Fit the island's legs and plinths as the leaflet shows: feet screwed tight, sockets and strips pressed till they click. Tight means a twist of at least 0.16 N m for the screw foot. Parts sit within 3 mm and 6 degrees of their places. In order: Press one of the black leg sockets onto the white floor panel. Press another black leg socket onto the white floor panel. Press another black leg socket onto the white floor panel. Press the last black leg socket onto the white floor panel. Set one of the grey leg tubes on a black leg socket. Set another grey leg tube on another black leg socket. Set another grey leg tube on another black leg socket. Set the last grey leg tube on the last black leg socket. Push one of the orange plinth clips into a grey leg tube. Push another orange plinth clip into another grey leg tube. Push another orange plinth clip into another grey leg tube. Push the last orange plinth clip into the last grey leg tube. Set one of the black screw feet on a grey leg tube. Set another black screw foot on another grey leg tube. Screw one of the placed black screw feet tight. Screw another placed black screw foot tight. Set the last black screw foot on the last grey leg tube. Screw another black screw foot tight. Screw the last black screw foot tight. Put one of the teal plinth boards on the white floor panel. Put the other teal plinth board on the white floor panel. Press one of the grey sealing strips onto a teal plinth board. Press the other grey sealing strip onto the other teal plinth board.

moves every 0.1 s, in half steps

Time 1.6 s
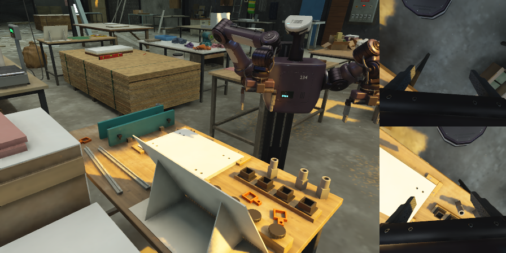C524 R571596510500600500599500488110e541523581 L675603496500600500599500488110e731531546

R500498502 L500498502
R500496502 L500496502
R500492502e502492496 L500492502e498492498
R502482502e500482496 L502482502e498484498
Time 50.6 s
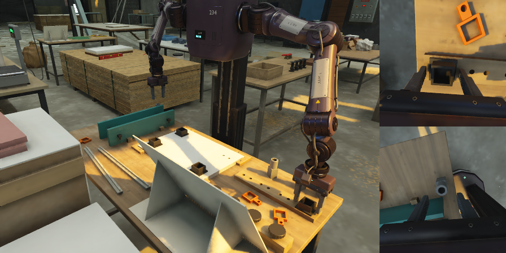C524 R454623626500600500582500557056e467499679 L597646419500600500433500574065e608520469

hold
L498498500
hold
hold
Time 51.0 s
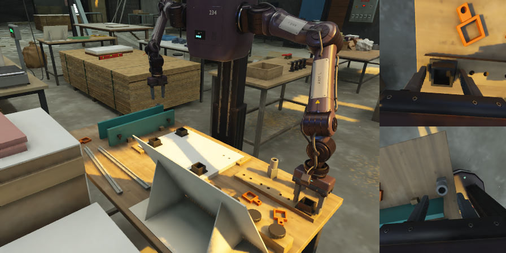C524 R454623626500600500582500557056e467499679 L597646419500600500433500574065e607520469

hold
L500498502500502500460
L500498502500502500460
L500498502500500500460
hold
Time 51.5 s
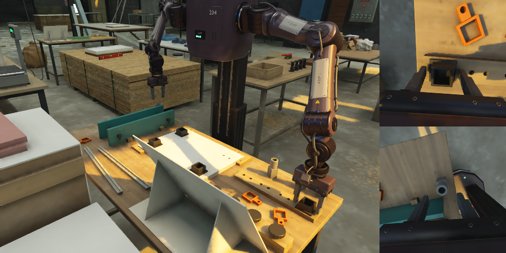C524 R454623626500600500582500557056e467499679 L597646419500600500433500575065e607520469

hold
L500498502500500500460
L500498502500500500460
hold
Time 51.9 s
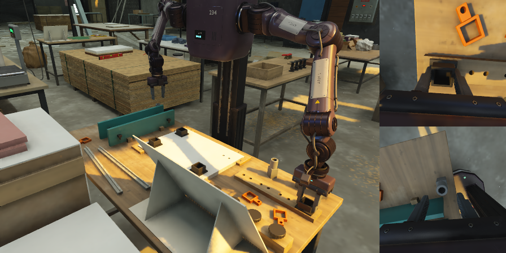C524 R454623626500600500582500557056e467499679 L597645419500600500433500575041e607520469

L500474502
L500428502
L488414523
L466438560
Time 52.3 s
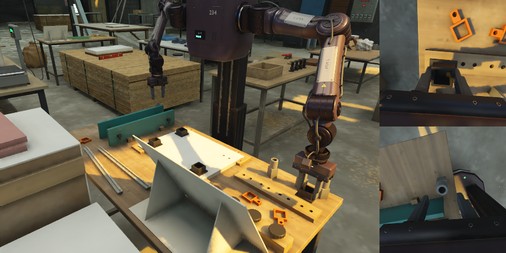C524 R454623626500600500582500557056e467499679 L595632422500600500433500575041e615513473

L450460585
L446466591
L444466590
L444468590
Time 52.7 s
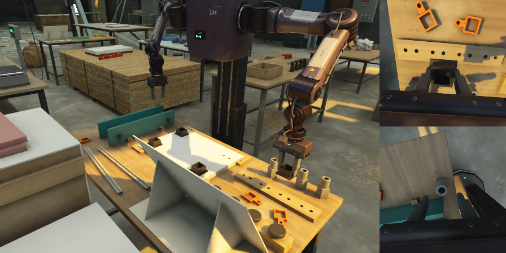C524 R454623626500600500582500557056e467499679 L583625441500600500433500575041e625510481

L446472591
L446476593
L446484593
L446496593
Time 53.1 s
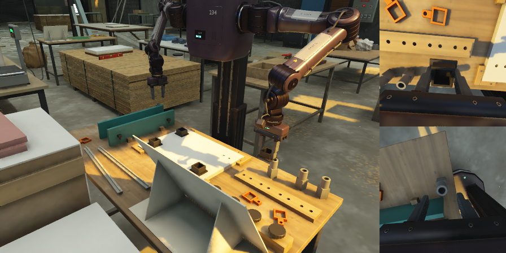C524 R454623626500600500582500557056e467499679 L571621462500600500433500575041e628509484

L444508592
L444518592
L444524590500500500500e451516455
L446526591e435514446
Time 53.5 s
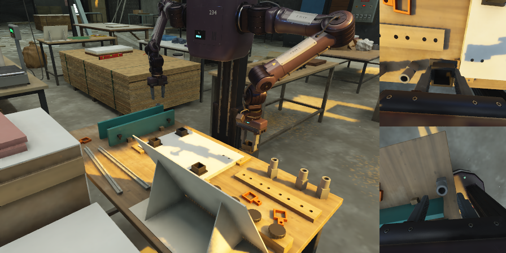C524 R454623626500600500582500557056e467499679 L558625482500600500433500574041e620512477

L446526589e423524447
L446526591e413536450
L452524581
L466518562
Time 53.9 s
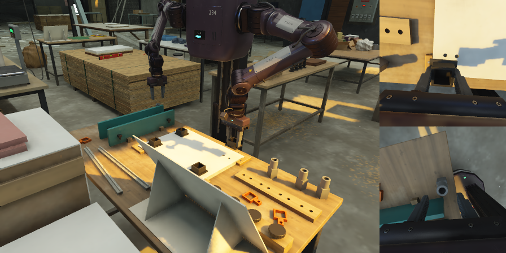C524 R454623626500600500582500557056e467499679 L547631500500600500433500575041e602519466

L479510539
L493504516
hold
hold
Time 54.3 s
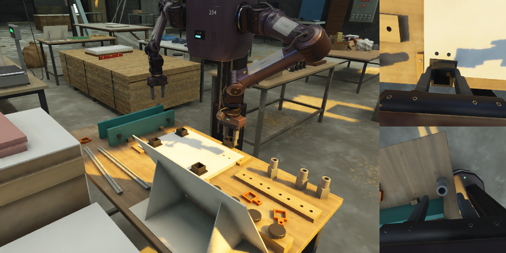C524 R454623626500600499582500557056e467499679 L545632503500600500433500575041e596522464

hold
hold
hold
L504500500
hold
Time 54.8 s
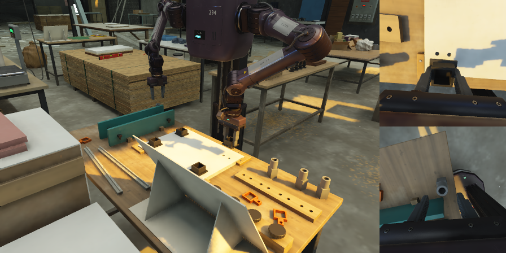C524 R454623626500600499582500557056e467499679 L545632503500600500433500575041e597522464

hold
hold
L487526487
L474550474
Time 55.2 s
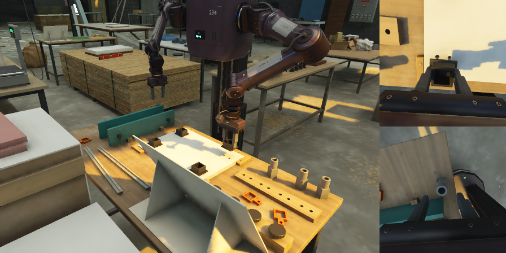C524 R454623627500600499582500557056e467499679 L543636501500600500433500575041e595523464

L479546481
L492528495
L502520502
L504520502
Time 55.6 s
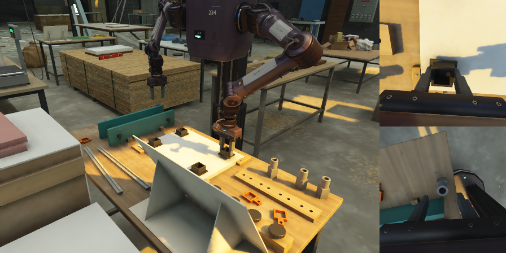C524 R454623626500600499582500557056e467499679 L541643499500600500433500574041e590527464

L502524500
L504528502
L504524500
L504516500
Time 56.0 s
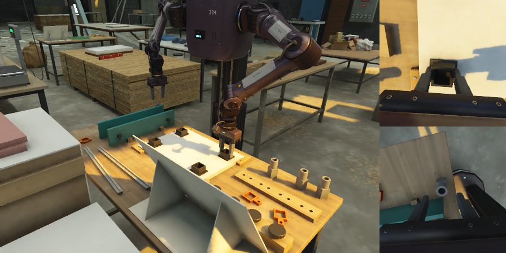C524 R454623627500600499582500557056e466499679 L541645499500600500433500575041e590528464

L504506500e496498498
L504498500e498496498
L504496500e502496498
Le500498500
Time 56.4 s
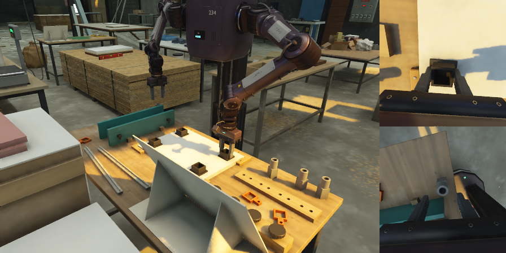C524 R454623626500600500582500557056e467499679 L541645499500600500433500574041e589528464

hold
hold
L504496500500500500516
hold
hold
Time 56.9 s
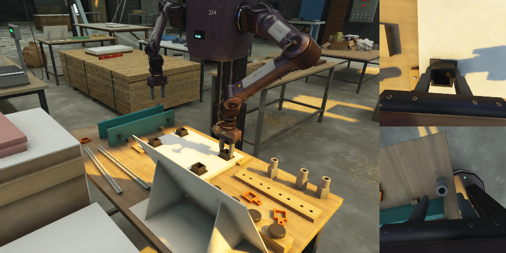C524 R454623626500600499582500557056e467499679 L541645499500600500433500574046e589528464

hold
L502492500
L500464500
L506436496500502500500
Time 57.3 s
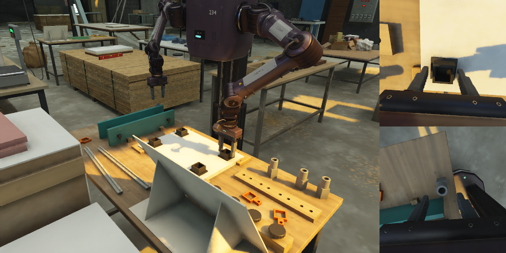C524 R454623626500600500582500557056e467499679 L541641499500600500433500574057e591526464

L538442476500516500500
L573464455500530500500e608458537
L590474444500536500500
L592476440500538500500
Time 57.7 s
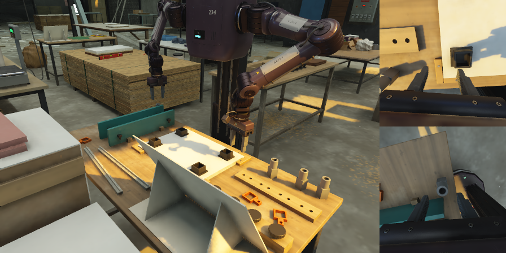C524 R454623626500600499582500557056e467499679 L554631491500600500448500586057e612516471

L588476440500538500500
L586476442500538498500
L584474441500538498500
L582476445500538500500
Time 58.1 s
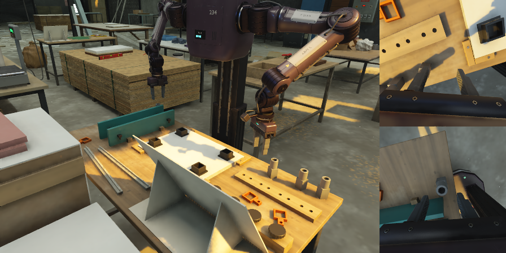C524 R454623626500600499582500557056e466499679 L573626477500600500475500597057e630509487

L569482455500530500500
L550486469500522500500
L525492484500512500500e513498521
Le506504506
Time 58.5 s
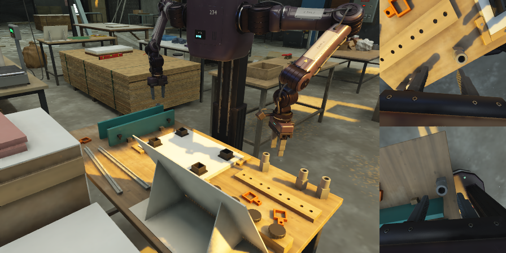C524 R454623626500600499582500557056e466499679 L584623470500600500492500600057e636506495

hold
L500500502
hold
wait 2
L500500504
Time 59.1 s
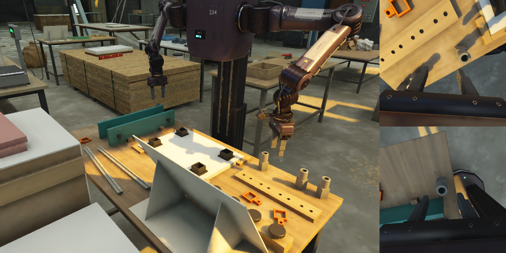C524 R454623626500600500582500557056e466499679 L584623469500600500492500600057e636507495

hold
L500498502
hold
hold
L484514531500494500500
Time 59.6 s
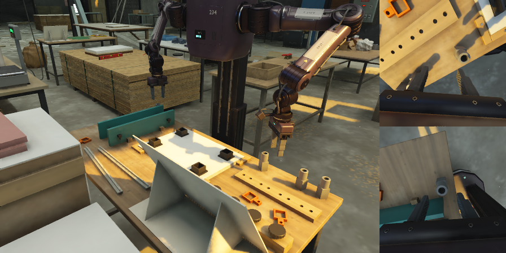C524 R454623626500600500582500557056e466499679 L584623470500600500492500600057e636507495

L470526560500486500500
L472524560500486500500
L479520543500490500500
L490534523
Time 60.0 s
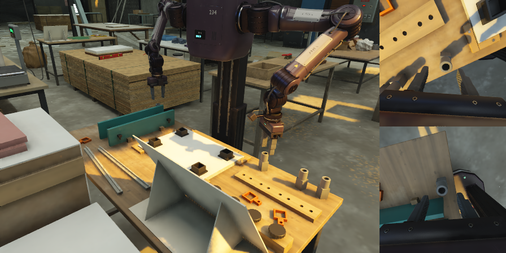C524 R454623626500600499582500557056e466499679 L578628481500600500483500599057e633508490

L497550508
L502558502500500500500
L500556500
L500544500
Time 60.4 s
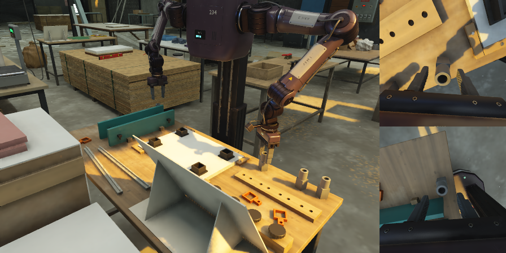C524 R454623626500600500582500557056e466499679 L578640482500600500482500598057e626512481

L500530502
L502514502
L502504502
hold
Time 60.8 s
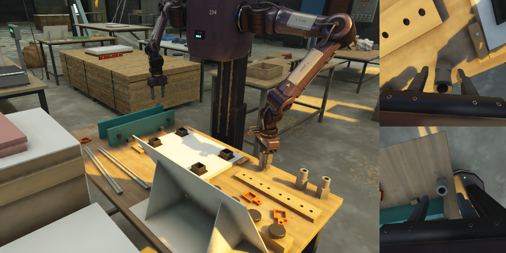C524 R454623626500600500582500557056e466499679 L578645482500600500482500598057e623514479

hold
L500498500500500500460
L500498500500500500460
L500498500500500500460
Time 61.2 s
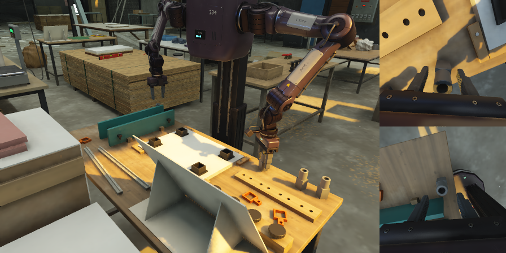C524 R454623626500600500582500557056e466499679 L578645482500600500482500598057e623514479

L502500502
hold
L502500502500500500460
L500498502500500500466
